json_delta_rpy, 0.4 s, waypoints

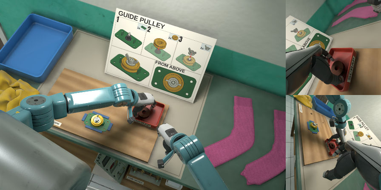R 415 -221 127, 0 0 -100, 80 60 0, 40, tips 15 9 125, 15 84 125, 7 44 74. L 561 -107 41, 0 0 -100, -76 65 0, 40, tips 15 -10 124, 16 -86 126, 6 -44 73. Base. Camera -11 -212 1155, 50 10 -86, 31 -95 6

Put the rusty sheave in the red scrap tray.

{"right": {"position": {"x": -0.1, "y": 0.1, "z": 0.2}, "grip": 0.42, "thumb": {"thumb_x": 0.2, "thumb_y": -0.7, "thumb_z": -0.5}, "index": {"index_x": 0.0, "index_y": 0.1, "index_z": -0.2}, "middle": {"middle_x": 0.0, "middle_y": 0.0, "middle_z": -0.4}}, "left": {"position": {"x": -11.2, "y": 23.6, "z": 69.9}, "rotation": {"roll": -0.1, "pitch": 0.1, "yaw": 0.0}, "grip": 0.40, "index": {"index_x": 0.0, "index_y": 1.4, "index_z": 0.0}, "middle": {"middle_x": 0.0, "middle_y": 0.3, "middle_z": 1.2}}}
